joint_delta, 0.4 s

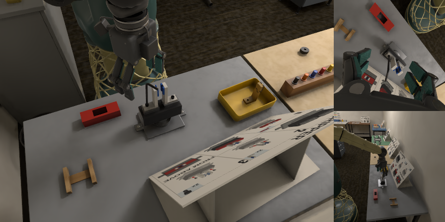R joints 160 -3 18 101 -3 -59 165, 683 -34 195, 1 1 -100, -57 82 1, 95. Torso joints 464. Camera 1069 -88 601, -55 17 -81, 30 96 0

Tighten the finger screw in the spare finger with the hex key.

R484513521480467483350500
